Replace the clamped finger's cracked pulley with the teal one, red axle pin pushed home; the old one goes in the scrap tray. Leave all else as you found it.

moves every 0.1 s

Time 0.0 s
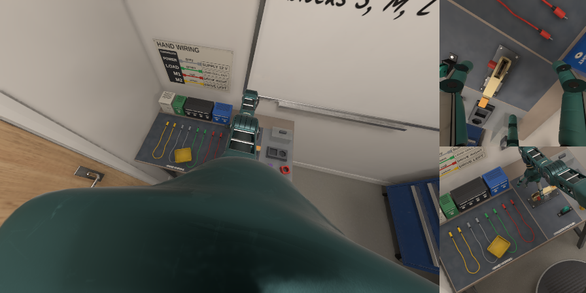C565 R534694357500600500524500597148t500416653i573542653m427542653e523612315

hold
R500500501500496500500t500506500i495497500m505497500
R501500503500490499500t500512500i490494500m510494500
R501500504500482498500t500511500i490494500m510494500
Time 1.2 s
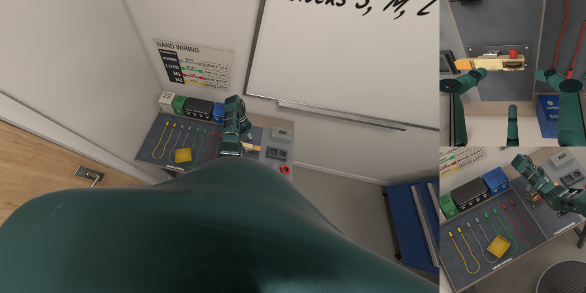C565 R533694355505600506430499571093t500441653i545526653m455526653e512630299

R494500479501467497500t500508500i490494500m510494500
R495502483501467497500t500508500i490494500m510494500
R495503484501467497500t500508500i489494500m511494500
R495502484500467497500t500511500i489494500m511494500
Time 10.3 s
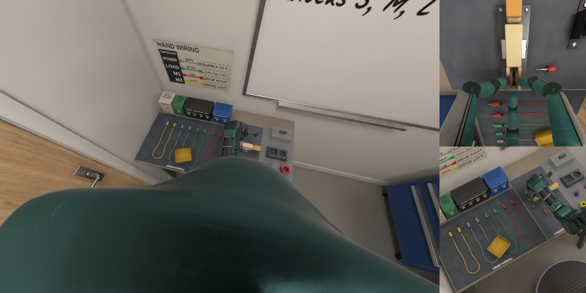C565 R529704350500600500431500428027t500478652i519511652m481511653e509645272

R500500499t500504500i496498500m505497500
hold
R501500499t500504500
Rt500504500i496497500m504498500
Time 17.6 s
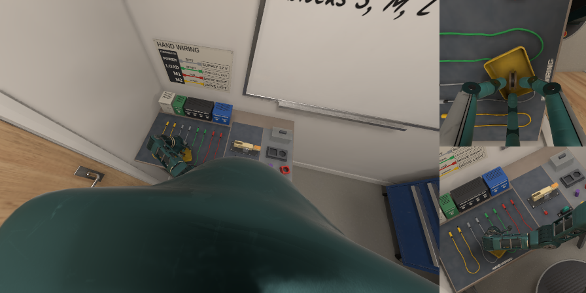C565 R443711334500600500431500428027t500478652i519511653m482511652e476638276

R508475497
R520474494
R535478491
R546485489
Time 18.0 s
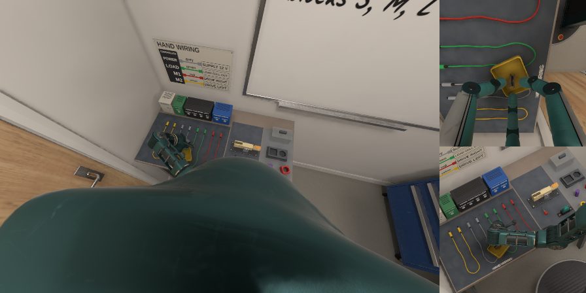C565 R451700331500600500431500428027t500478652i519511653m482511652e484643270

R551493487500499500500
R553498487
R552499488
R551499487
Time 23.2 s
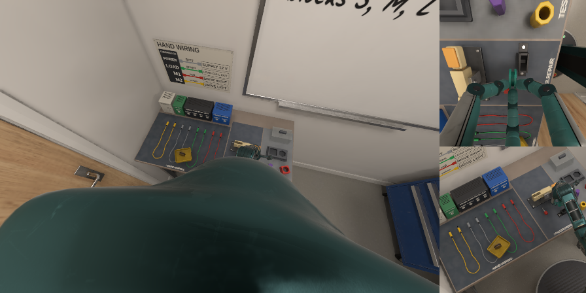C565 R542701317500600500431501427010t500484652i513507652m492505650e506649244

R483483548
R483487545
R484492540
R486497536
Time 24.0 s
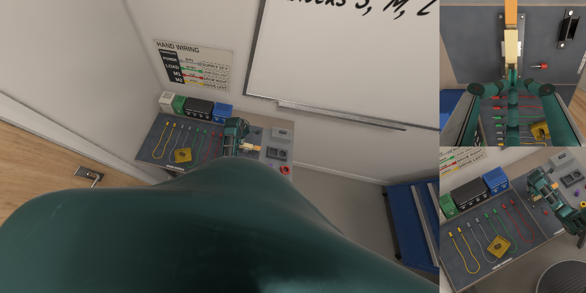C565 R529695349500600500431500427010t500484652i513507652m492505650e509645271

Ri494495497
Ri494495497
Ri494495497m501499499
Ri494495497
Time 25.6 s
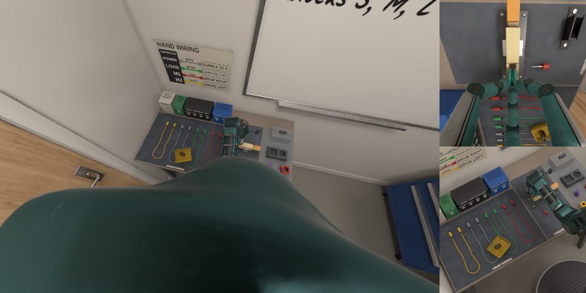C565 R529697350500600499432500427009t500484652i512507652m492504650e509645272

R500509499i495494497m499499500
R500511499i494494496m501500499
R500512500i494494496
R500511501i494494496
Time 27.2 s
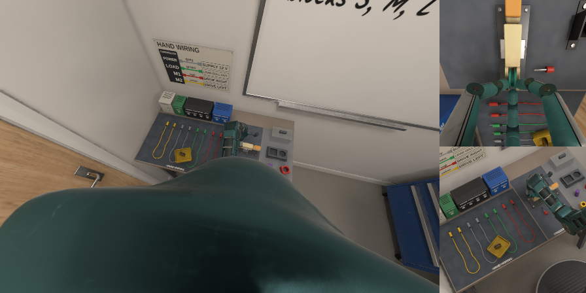C565 R529704350500600499432500427011t500483652i513508652m491505649e509646271

Rt500495500i504503500m496502500
R500501500t500495500i505503500
Rt500498500i506503501
Ri505503501
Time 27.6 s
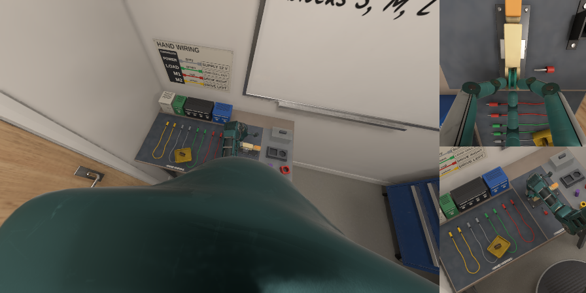C565 R529704349500600499432500427019t500478652i516509651m488507649e509645271

R500499500t500501500i504502501
R500495500m497502501
R500491499t500499500i500500501m496503502
R499488493500503500500m495503502
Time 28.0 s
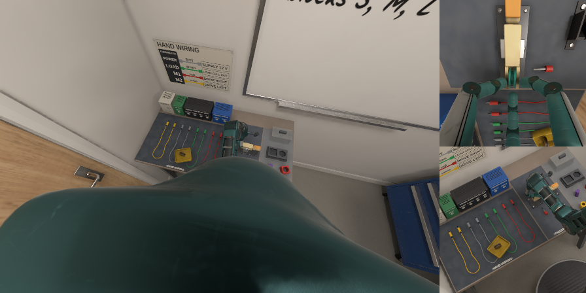C565 R529702349500600499432500427024t500479652i520512652m485509650e509646271

R498488486501508500500m496502502
R497492476501512500500
R497498469500516500500
R496505468500518500500m499501501
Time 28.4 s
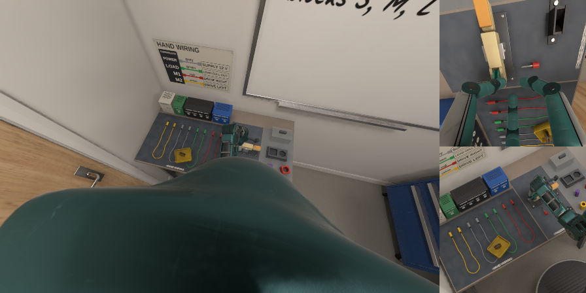C565 R528699340500600501420500440027t500478652i519511653m482511652e508648263

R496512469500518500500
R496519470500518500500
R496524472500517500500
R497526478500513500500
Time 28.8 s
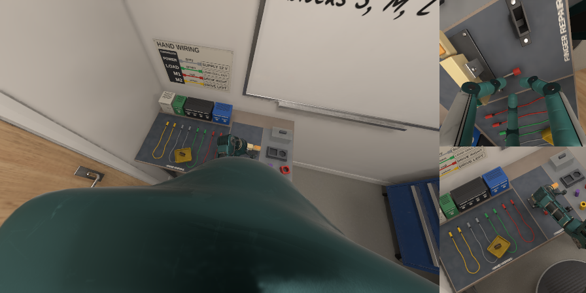C565 R526706326500600502407501463028t500478652i519511653m481511653e507649253

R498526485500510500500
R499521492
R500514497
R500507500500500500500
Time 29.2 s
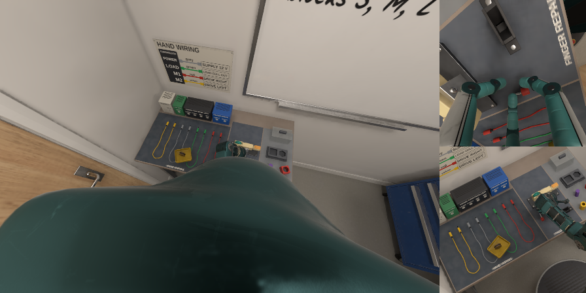C565 R526715322500600502404501472028t500478652i519511653m481511653e507649251

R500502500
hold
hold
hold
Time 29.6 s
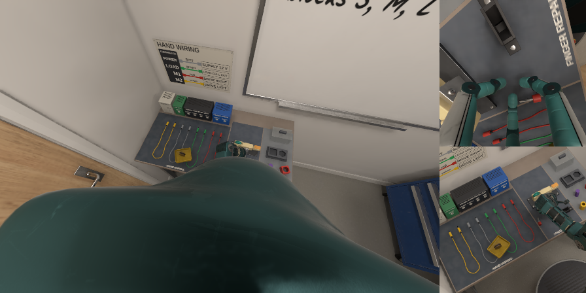C565 R526716322500600502404501472028t500478652i519511653m481511653e507649251

hold
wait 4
R493500498500503500500
R486500496500506500500
R477499493500509500500
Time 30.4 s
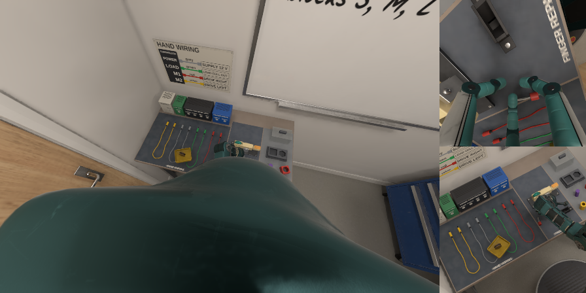C565 R523716321501600502403501476028t500478652i519511653m481511653e506649250

R469499490500512500500
R468499490500512500500
R472500492499510500500
R480501495499507501500
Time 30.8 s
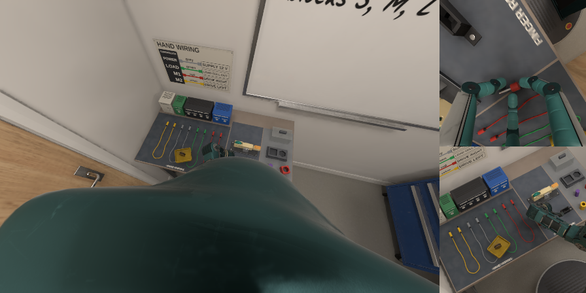C565 R511715318502600502400502491028t500478652i519511653m481511653e505649251

R488501497500504501500
R495501498
hold
hold
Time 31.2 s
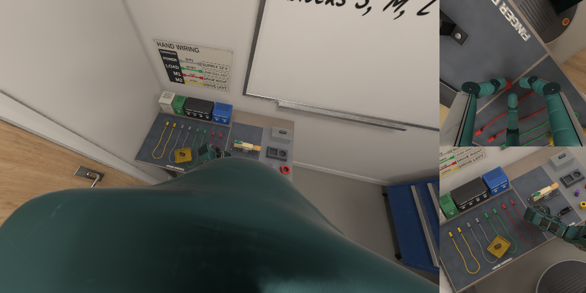C565 R507716316501600502400501496028t500478652i519511653m481511653e505649251

R500500500
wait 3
R500503500
R500506500
R500509500
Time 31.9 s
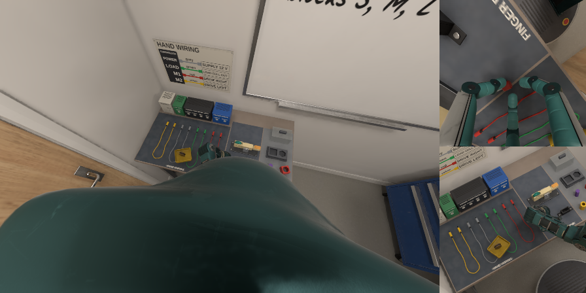C565 R507717316501600502400501496028t500478652i519511653m481511653e505649251

R501511500
R501509500
R500506500
hold
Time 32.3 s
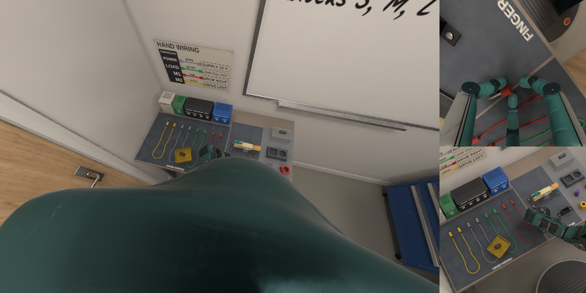C565 R507721316501600502400501496028t500478652i519511653m481511653e505649252

hold
Rt500502501i497498500m503499500
R500501501t500504501i495497500m504497500
Rt500504500
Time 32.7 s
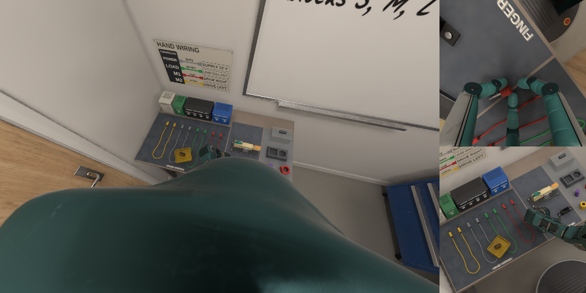C565 R507721316501600502400501496022t500480653i516509652m483510653e505649252

Rt500506500i496498500m505497500
Rt500504498i497498498m504498498
Rt500506497i494496496m508495496
Rt500506496i493496496m509495495
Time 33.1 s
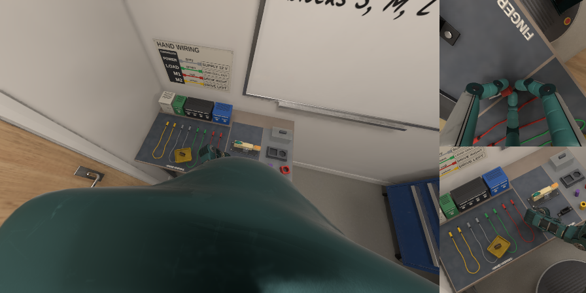C565 R507721316501600502400501496015t500482652i511506650m485509652e505649252

Rt500507497
R500499499
R500496499
R501492500
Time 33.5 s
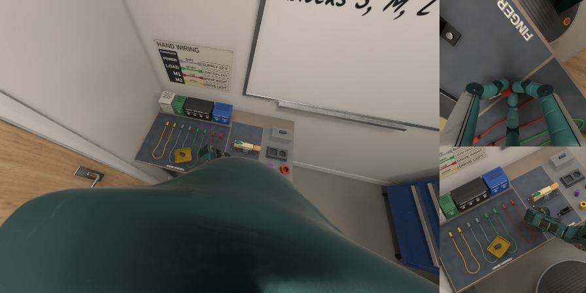C565 R507720316501600502400501496011t500483652i507504648m485508652e505649252

R503488502500499500500
R507485503500497500500
R514485507500495500500
R521487511501493499500
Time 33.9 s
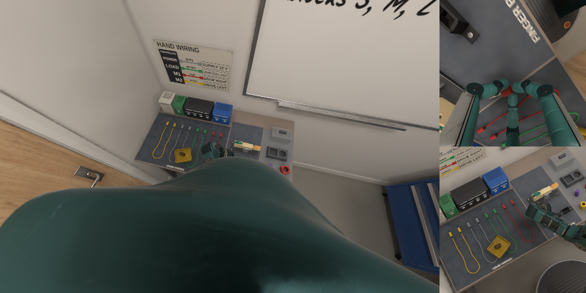C565 R510715318501600502400501492011t500483652i507504648m485508652e505649251

R525488514502491499500
R526489514501490499500
R525490514501491499500
R524490515502492499500
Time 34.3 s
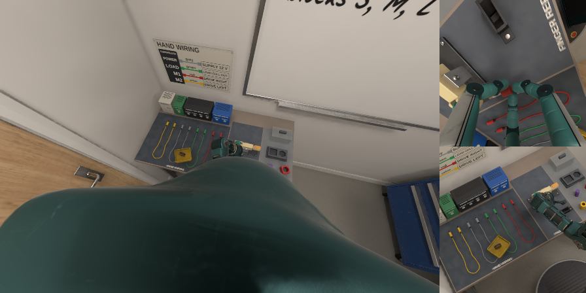C565 R521710324501600504402502478011t500483652i507504648m485508652e506649252

R518492514502494499500
R512495513501496499500
R507498509
R503499506
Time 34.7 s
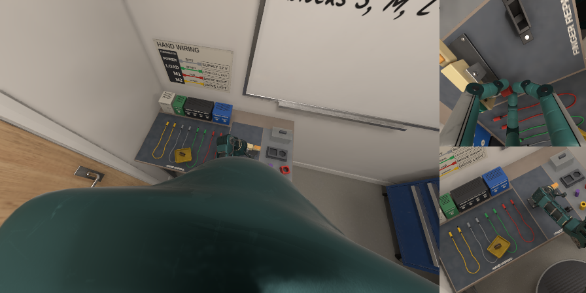C565 R527707330502600505404503472011t500483652i507504648m485508652e507649255

hold
hold
R500500500
hold
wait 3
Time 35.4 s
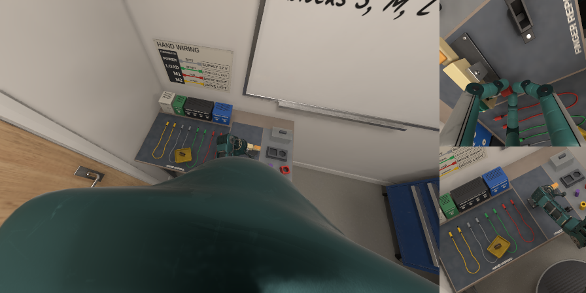C565 R527707330502600505404503472011t500483652i507504648m485508652e507649256

hold
R500501501
R500502502
R500503503
R500502503
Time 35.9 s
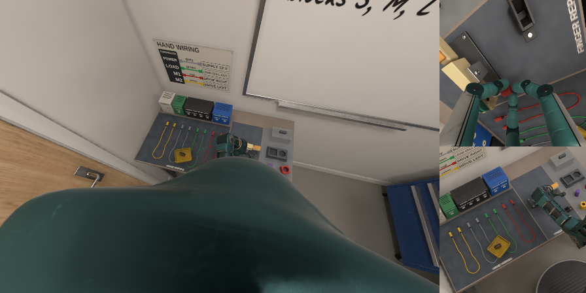C565 R527708331502600505404503472011t500483652i507504648m485508652e507649257

R500501503
R501501503
R501500503
R502500504
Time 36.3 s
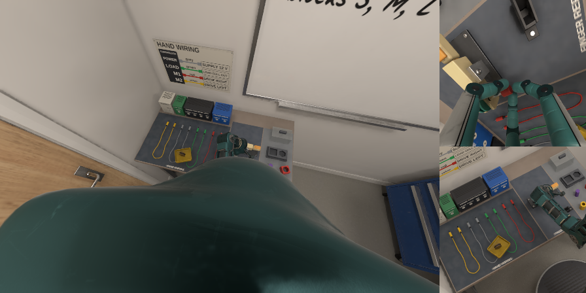C565 R528709333502600505404503472011t500483652i507504648m485508652e507649259

R502500505
R501499505
R501499505
R501500505
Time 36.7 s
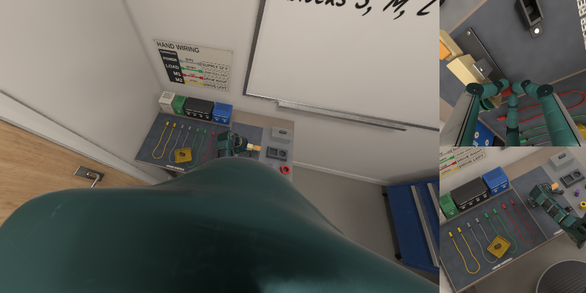C565 R528708335502600505404503472011t500483652i507504648m485508652e507648261

R501500506
R502500506
R502500505
R501500504
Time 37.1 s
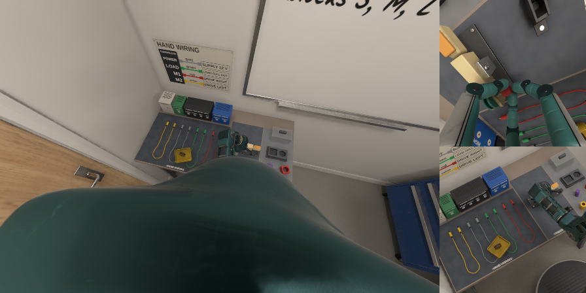C565 R529708337502600505404503472011t500483652i507504648m485508652e507648263

R500500505
R501500505
R501500505
R501500504
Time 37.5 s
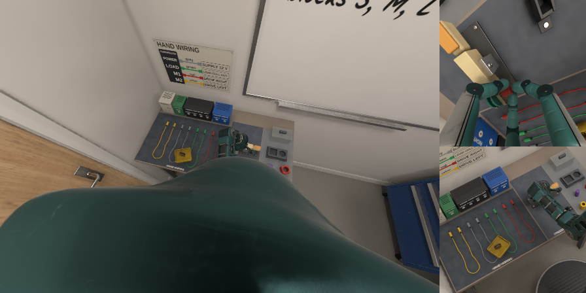C565 R529708340502600505404503472011t500483652i507504648m485508652e507647265

R501500504
hold
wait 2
Rt500503499m505498498
Rt500501500m501500500
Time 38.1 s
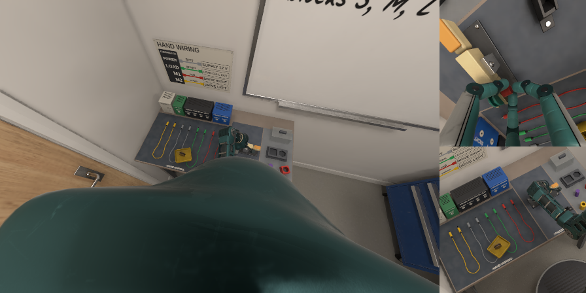C565 R529708340502600505404503472011t500483652i507504648m485509652e508647266

Rt500499500i501501500m499501500
Rt500498500i502501500m498501500
Rt500498499i503502500
Rt500498500m498501500
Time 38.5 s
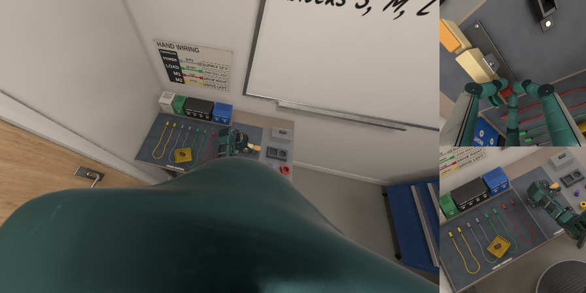C565 R529708340502600506404503472015t500481652i508505648m483510652e508647266

hold
hold
R500499500
R500497499
R499493496
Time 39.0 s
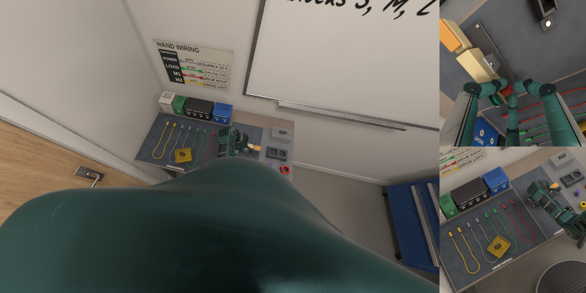C565 R529708340502600506404503472019t500479652i510506648m482510652e508647266

R499486493i504502502
R499483493i506504503
R499486494499500501500i507504503
R499491497i505503502
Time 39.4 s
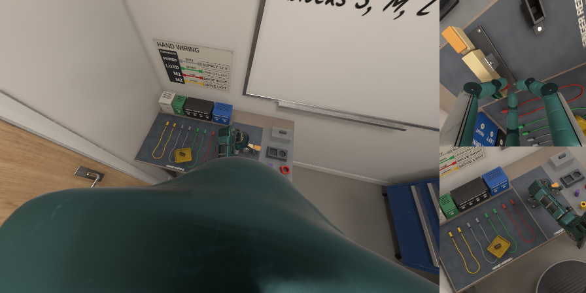C565 R529702338502600506404503472022t500479652i514508650m482510652e507648264

hold
Ri502501501
hold
hold
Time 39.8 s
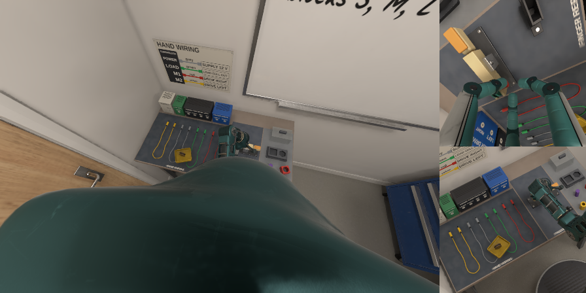C565 R529701337501600505404502472025t500479652i518510652m482510652e507648263

R499492498t500494500i505503500m495503500
R499484496t500489500i510506500m490506500
R499475494t500484500i514508500m486508500
R499470492t500482500i516509500m484509500
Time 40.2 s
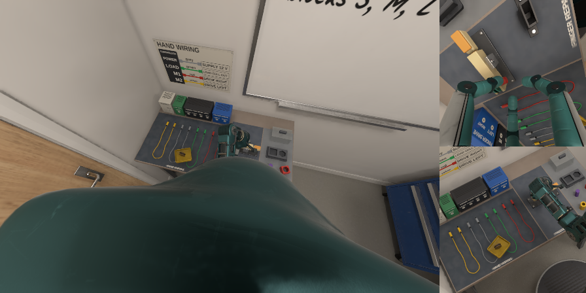C565 R529694336501600505404502472044t500469653i526515652m474515652e507648263

R499474494t500483500i516509500m484509500
R499482497
R500491499
hold
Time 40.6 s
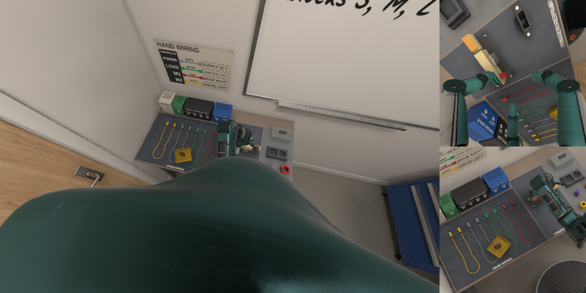C565 R528686334501600505404502472078t500453653i541523652m459524652e507648263

R500500500t500499500
hold
hold
hold
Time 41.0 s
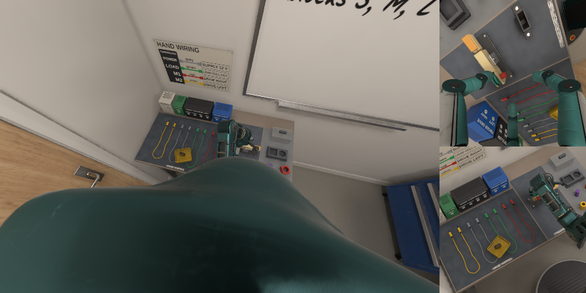C565 R528686334501600505404502472079t500452653i541524652m458524652e507648263

hold
hold
hold
hold
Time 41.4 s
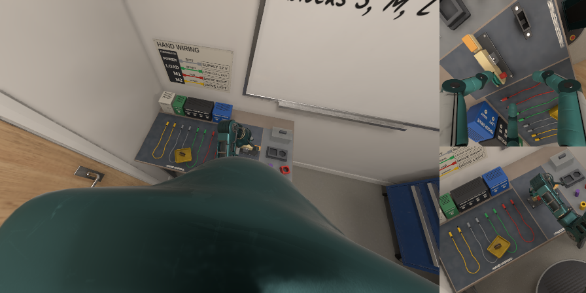C565 R528686334501600505404502472079t500452653i541524652m458524652e507648263

done
